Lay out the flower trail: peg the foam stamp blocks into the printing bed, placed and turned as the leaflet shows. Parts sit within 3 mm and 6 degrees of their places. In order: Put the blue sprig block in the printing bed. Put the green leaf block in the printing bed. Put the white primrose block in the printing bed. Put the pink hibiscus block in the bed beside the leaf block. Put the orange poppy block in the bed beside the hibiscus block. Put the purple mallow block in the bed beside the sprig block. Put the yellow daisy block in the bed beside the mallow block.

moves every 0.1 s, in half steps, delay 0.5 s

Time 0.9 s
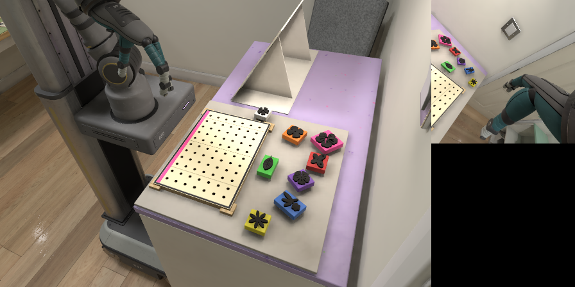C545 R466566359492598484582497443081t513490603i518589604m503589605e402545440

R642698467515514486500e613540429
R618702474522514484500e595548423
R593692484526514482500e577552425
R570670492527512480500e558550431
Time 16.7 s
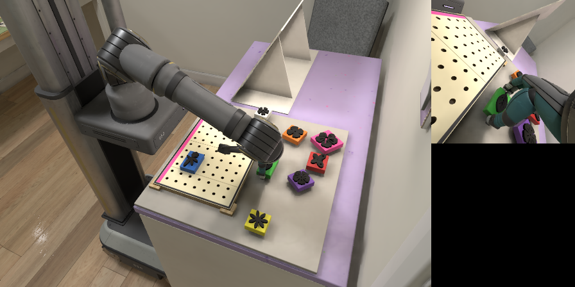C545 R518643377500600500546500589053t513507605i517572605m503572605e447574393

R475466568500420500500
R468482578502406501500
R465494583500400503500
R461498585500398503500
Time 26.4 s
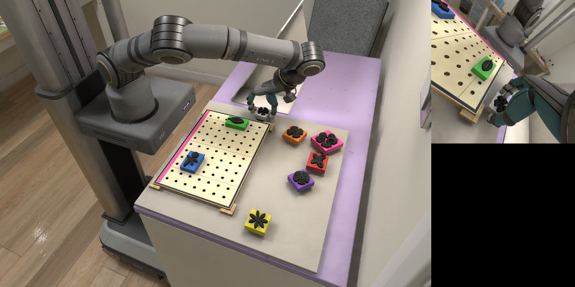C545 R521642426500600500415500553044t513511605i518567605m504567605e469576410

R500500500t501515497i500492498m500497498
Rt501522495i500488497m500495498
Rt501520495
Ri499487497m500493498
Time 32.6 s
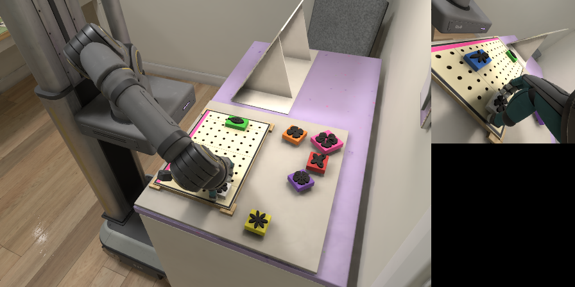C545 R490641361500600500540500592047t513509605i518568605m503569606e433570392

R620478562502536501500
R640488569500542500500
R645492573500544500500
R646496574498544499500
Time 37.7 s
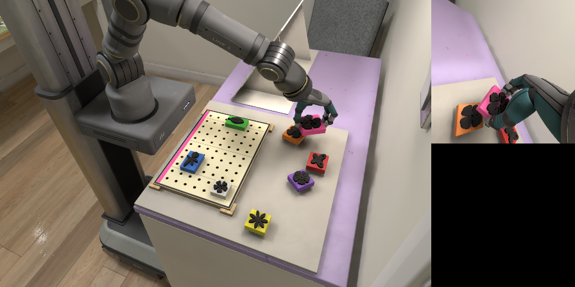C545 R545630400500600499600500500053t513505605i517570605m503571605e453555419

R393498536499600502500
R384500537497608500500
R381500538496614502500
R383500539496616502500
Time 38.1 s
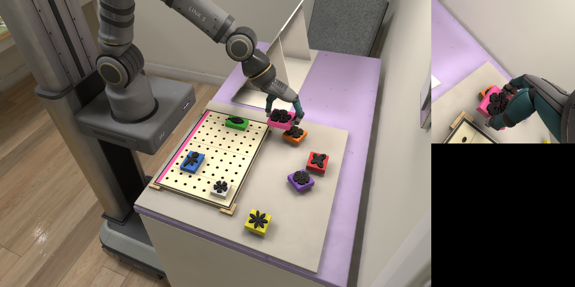C545 R529630407500600500586500449053t513505605i517570605m503571605e442545439

R386498541498614503500
R393498541498608503500t500520498i500487499
R403500538499598504500
R422508533499580504500
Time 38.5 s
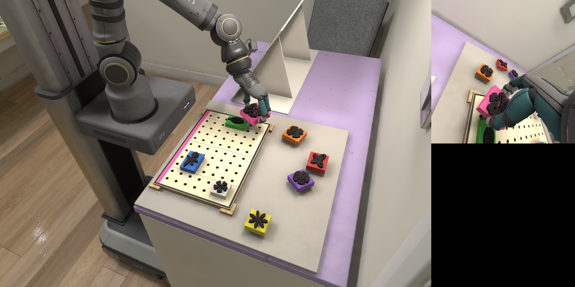C545 R512630413501600502547502412053t513505605i517570605m503571605e431542443

R445518525499558504500
R469532515
R487538508
R498536503500504503500
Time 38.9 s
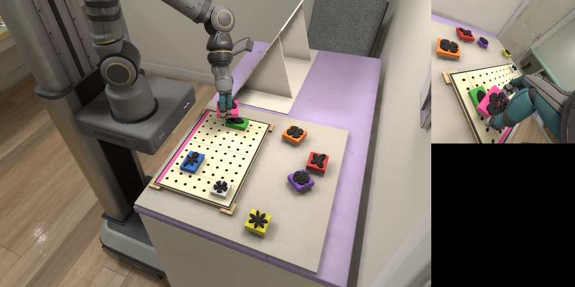C545 R494630420502600501487501401053t512505605i517570605m503571605e427542445

R500526500
R501514498
hold
hold
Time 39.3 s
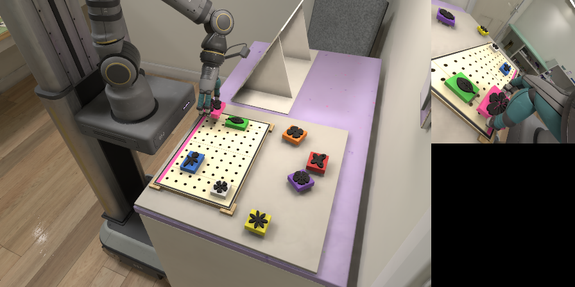C545 R485633424501600500457500410053t512505605i518570605m503571605e428542445

R501500498
hold
hold
hold
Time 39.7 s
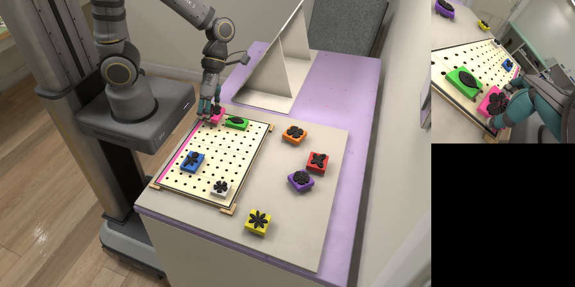C545 R485637424500600500456500410053t512505605i518570605m503571605e432542445

R500502500500502500500
R500504500
R498506499
R498508499
R497508498
R498508499
R500508497
R500510497
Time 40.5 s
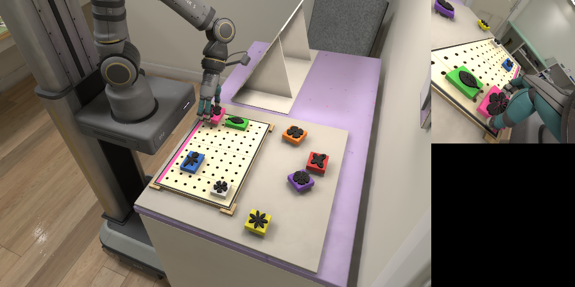C545 R485638424500600500455500410053t512505605i518570605m503571605e432542446

R500514497
R500510497
hold
hold
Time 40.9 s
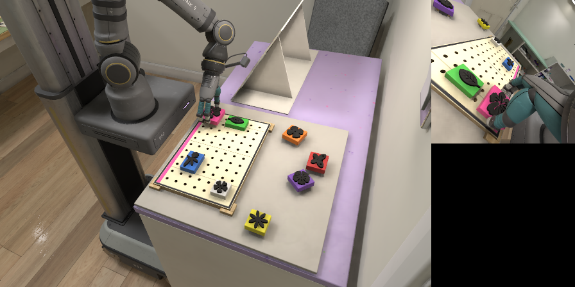C545 R484639424500600500455500411053t512505605i518570605m503571605e433542446

hold
Rt501513500i500493500m500497500
Rt500502500i500499500m500499500
Rt500499500i500501500m500501500
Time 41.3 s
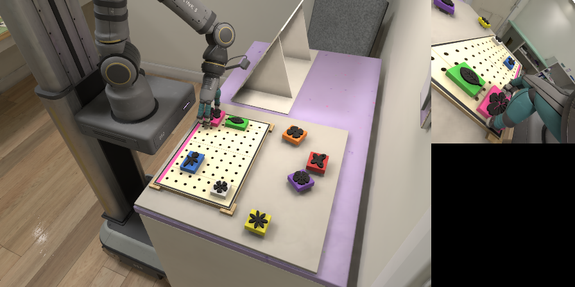C545 R484640424500600500455500411053t512505604i518569605m503571605e434543446

Rt500499500i500502500m500502500
Rt500499500i500502500m500502500
R501500498t500498500i500503500m500503500
Rt500495500i500507500m500506500
Rt501496500
Rt501499500
Rt501502500
R500490497
R498466499
R507404493500494500500t500504500i500496500m500496500
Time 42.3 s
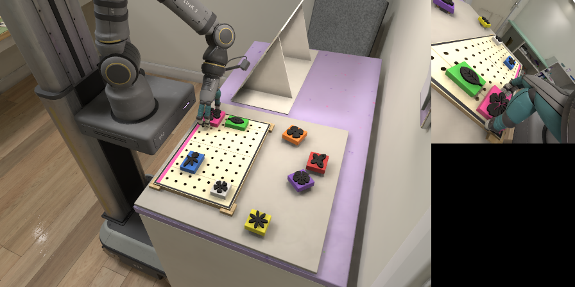C545 R484641424500600500455500411062t512500604i518574606m503575605e435543446

R533300485500480500500t500505500i500498500m500498500
R563244471500460500500t500502500i500500499m500499500
R594286459500436500500t500503500i500499500m500499500
R616376448499418502500t500510500i500494500m500496500
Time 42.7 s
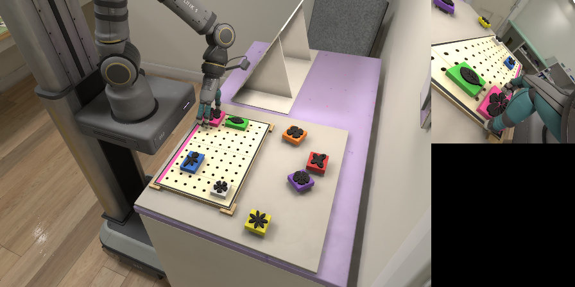C545 R484640424500600500455500411066t513500604i518578606m503578605e434543446

R635454447499406502500t500501500i500498500m500499500
R643488446497402500500
R645498447498400499500m500501500
R641502444500402497500
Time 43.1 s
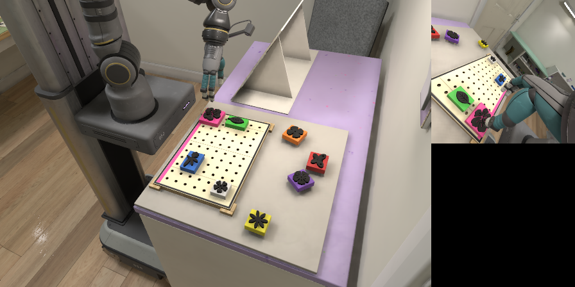C545 R490611421501600500467501406061t513503604i518576605m503576605e423542445

R637502444500406497500
R625506447500414497500
R605516457498430496500
R577566472498450496500
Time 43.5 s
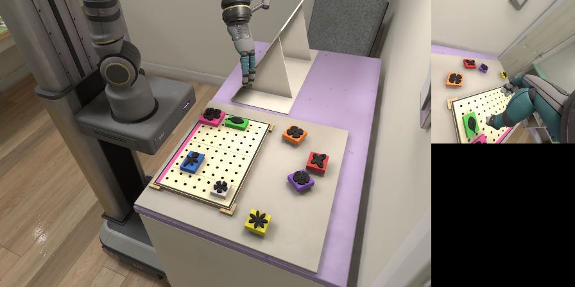C545 R511601414499600501516501401056t513506604i518574605m503574605e426542444

R545670488498472496500
R520730502500486497500
R503694507
R497608508
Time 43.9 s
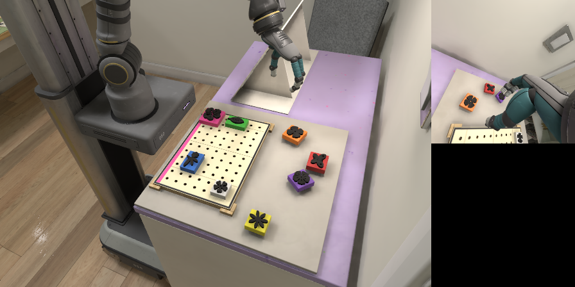C545 R532602406498600501562502421057t513504604i518574605m503575605e437543443

hold
hold
hold
hold
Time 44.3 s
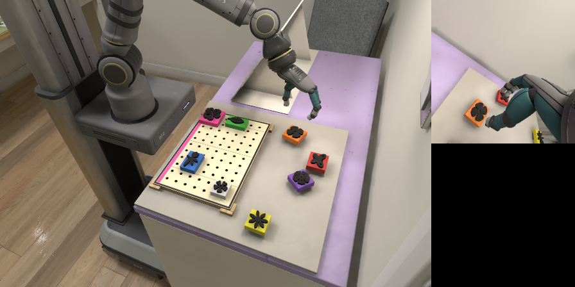C545 R540626403499600500574500433058t513504604i518574605m503575605e449547441

hold
R502520494
R503538492500498500500
R501548491
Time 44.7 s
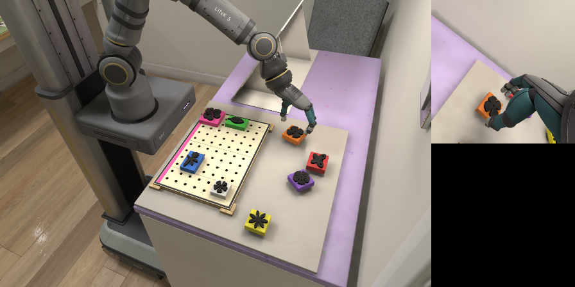C545 R539634404500600500575500433057t513504604i518574605m503575605e453549442

R500542493
R501526496
R500514497
hold
Rt500503500i500496500m500497500
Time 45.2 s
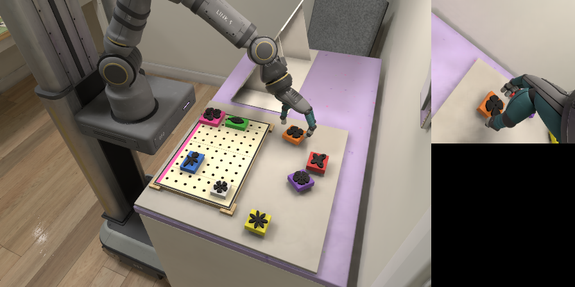C545 R540638404500600500575500434057t513504604i518574605m503575605e454550441

Rt500506500i500494500m500495500
Ri500494500m500495500
Rt500505500i500494500m500495500
Rt500505500i500495500m500495500
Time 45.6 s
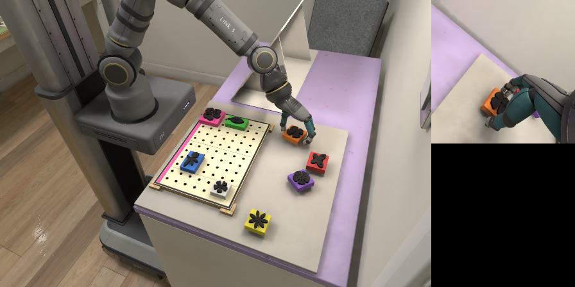C545 R540642403500600500575500434057t513504604i518574605m503575605e457551442

Rt500499500i500500501m500495500
Rt500501500i500499500m500499500
Rt500508499i500495499m500499499
Rt501517498i500490498m500497499
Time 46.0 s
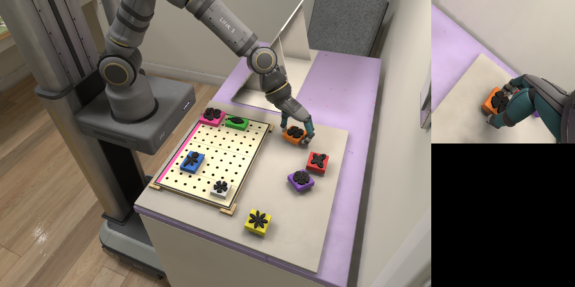C545 R539643403500600500575500434048t513509604i518569605m503570605e458551442

Rt501521497i500488498m500494499
hold
Rt501520497i499487498m500492499
hold
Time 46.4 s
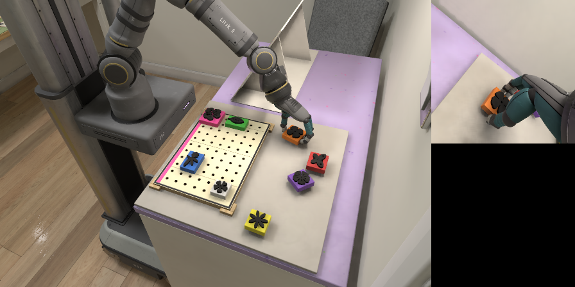C545 R539643403500600500575500434046t513509604i518567606m503567605e457551442

R500484500
R500456497
R488434496500508500500
R468426497500522500500
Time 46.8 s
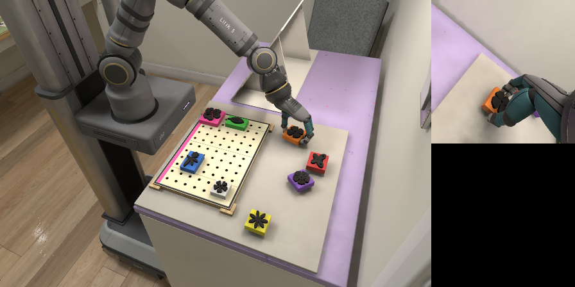C545 R539643403500600500575500434043t513511604i518566605m503567605e458551442

R434438502500544500500
R399456506502568501500
R371474508502586501500
R354488508500596500500
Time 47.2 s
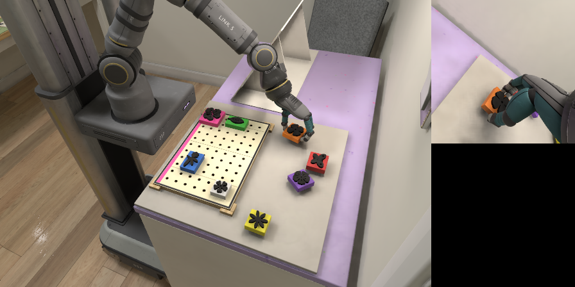C545 R539639403500600500575500434043t513511604i517566605m503567605e456551441

R349496507499598502500
R349498504499598502500
R351500501500596503500
R357500500500592503500
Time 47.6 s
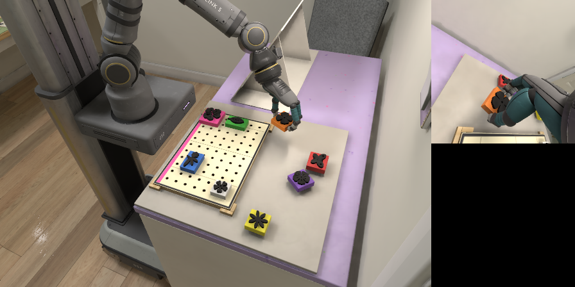C545 R529630404500600500557500418043t513511604i517566605m503566605e447546444

R371506501500582503500
R397516502499566504500
R430528501499546504500
R463540500500526503500
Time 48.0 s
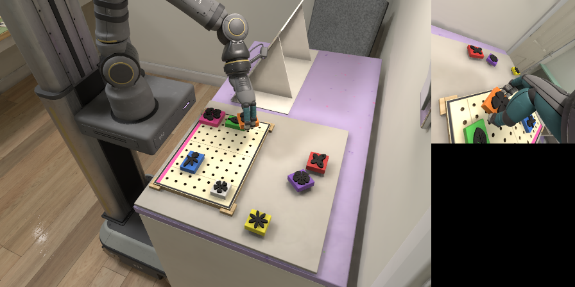C545 R505629405501600500507500400043t513511604i517566605m503566605e435543444

R484542498
R495538496
R500526497
hold
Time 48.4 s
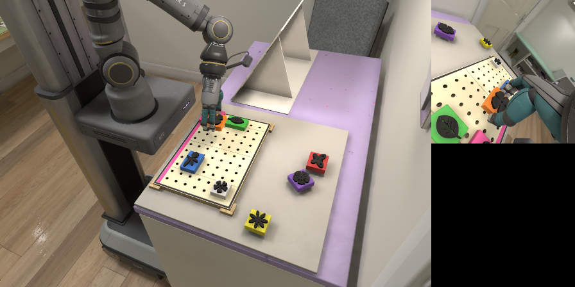C545 R486630405501600500464501407043t513511604i517566605m503566605e426542442

R500506497
hold
hold
R501500498
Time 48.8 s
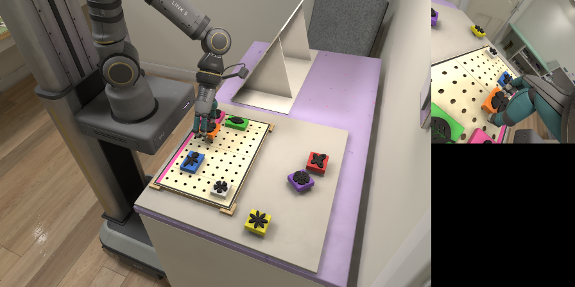C545 R482636405500600500457500410043t513511604i517566605m503566605e429542443

hold
R501502498500498500500
R502506497500496500500
R501508496
R500510497
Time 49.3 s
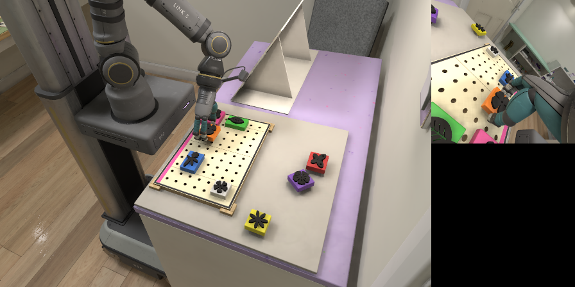C545 R482637405500600500457500410043t513511604i517566605m503566605e431542443

R500508497
R500508497
R501508498
R500510500
R500514500
R498516499
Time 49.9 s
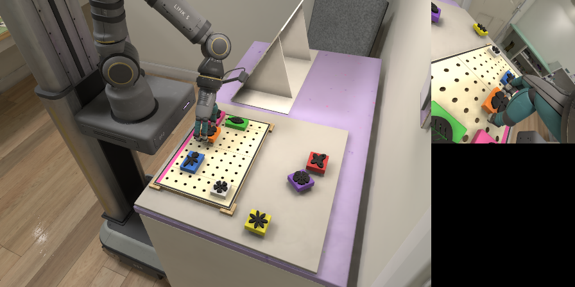C545 R482638405500600500459500409043t513511604i517566605m503566605e432542443

hold
hold
hold
Rt501516498i500491499m500495499
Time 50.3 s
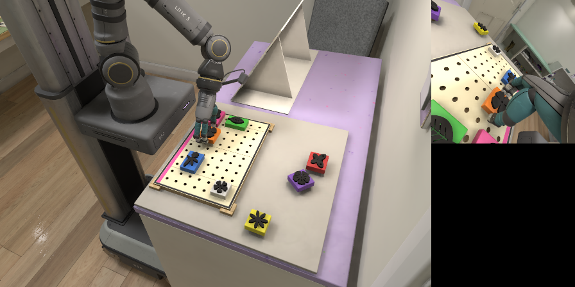C545 R482640405500600500459500409043t513511604i517566605m503566605e432542443

Rt500505500i500497500m500498500
Rt500499500i500501500m500501500
Rt500499500i500501500m500501500
Rt500499500i500502500m500502500
Rt500498500i500502500m500503500
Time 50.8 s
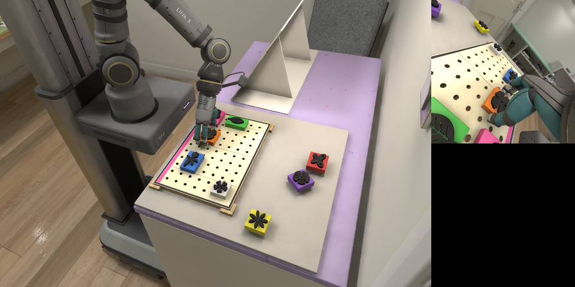C545 R482641405500600500459500409045t513509605i518567605m503567605e434542444

Rt500495500i500506500m500507500
Rm500508500
Rt500498500m500508500
hold
R501496498
R503472500m501502500
R507446497500498500500t500502500i500499500m501498500
R522434486500492500500t500503500i500497500m500499500
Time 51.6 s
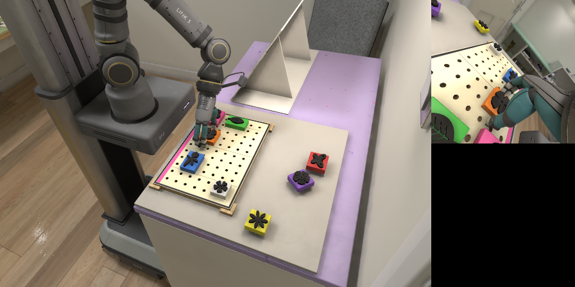C545 R482642405500600500459500409056t513504605i518573605m503573605e434543444

R541438471500482500500t500509500i500493500m500496500
R568456448500470500500t500501500i500499500m499500500
R589474431500458500500t500498500i500502500m500497500
R605488420500452500500
